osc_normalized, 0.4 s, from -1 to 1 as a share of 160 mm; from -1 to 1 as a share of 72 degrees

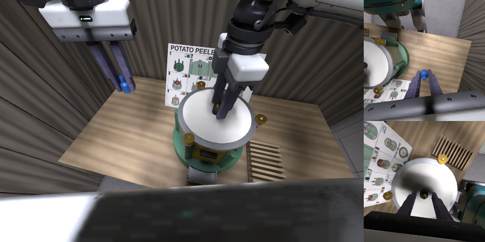R 369 -124 252, 0 0 -100, -100 -3 0, 50. L 415 136 304, 0 0 -100, -2 100 0, 23. Base. Head -3 56. Camera 141 -4 524, 56 -3 -83, -5 -100 0

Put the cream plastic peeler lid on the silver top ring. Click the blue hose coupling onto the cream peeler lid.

[0.019, -0.103, 0.202, 0.001, 0.001, 0.069, 0.21, 0.000, 0.000, 0.000, 0.000, 0.000, 0.000, 1.00, 0.000, 0.000, 0.000, 0.000, 0.000]
